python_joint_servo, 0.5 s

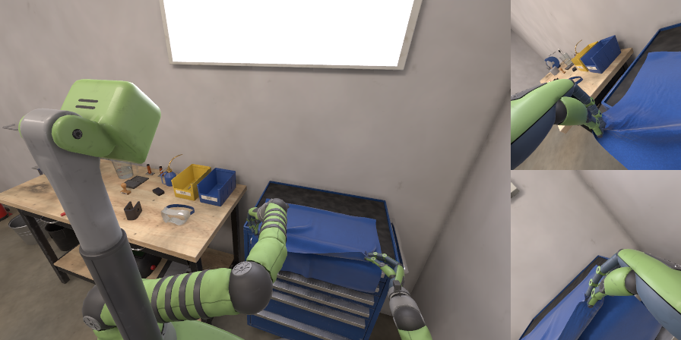R joints 107 90 90 122 -140 11 106, 584 -466 1017, 69 69 -21, 72 -68 14, 0, tips 13 31 147, 24 44 144, 5 44 144. L joints -85 89 -83 99 29 53 67, 584 8 1017, 7 12 -99, -50 -86 -14, 0, tips 11 -32 146, 21 -42 143, 8 -47 146. Torso joints 523. Camera -174 -262 1761, 83 29 -48, 33 -94 -1
right.servo_j([1.871, 1.574, 1.565, 2.125, -2.441, 0.193, 1.855])
right.gripper.move(0.000)
right.move_thumb(0.013, 0.031, 0.147)
right.move_index(0.024, 0.044, 0.144)
right.move_middle(0.005, 0.044, 0.144)
left.servo_j([-1.483, 1.557, -1.441, 1.730, 0.506, 0.928, 1.177])
left.gripper.move(0.000)
left.move_thumb(0.011, -0.032, 0.146)
left.move_index(0.021, -0.042, 0.143)
left.move_middle(0.008, -0.047, 0.146)
torso.move(0.523)

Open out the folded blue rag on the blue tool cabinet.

right.servo_j([1.720, 1.586, 1.695, 2.088, -2.499, 0.408, 1.939])
right.move_thumb(0.017, 0.061, 0.142)
right.move_index(0.018, 0.027, 0.135)
right.move_middle(0.005, 0.034, 0.138)
left.servo_j([-1.454, 1.601, -1.546, 1.649, 0.530, 0.835, 1.004])
left.move_thumb(0.017, -0.063, 0.142)
left.move_index(0.018, -0.026, 0.134)
left.move_middle(0.006, -0.032, 0.138)
